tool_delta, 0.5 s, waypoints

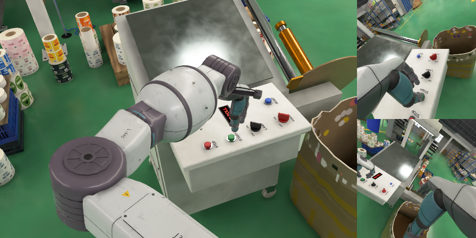R 496 475 762, 0 100 0, -31 0 95, 119, tips 21 -14 152, 30 130 154, 6 130 155. L 99 745 799, -4 99 -9, -37 -10 -92, 24, tips 21 -36 153, 30 -81 155, 5 -80 154. Camera 1581, -7 66 74, 99 11 0

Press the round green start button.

R500501500 L475526533492501489501t500501500i500500500m500500500
